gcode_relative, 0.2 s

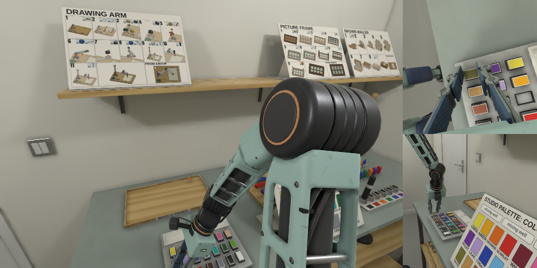R 355 64 59, 1 45 -89, 100 0 1, 29. Base. Camera 8 105 666, 87 -30 -39, -33 -95 0

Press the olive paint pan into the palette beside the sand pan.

G91 G1 X-0.1 Y-0.2 Z-5.0 A0.0 B0.4 C0.0 S19.3
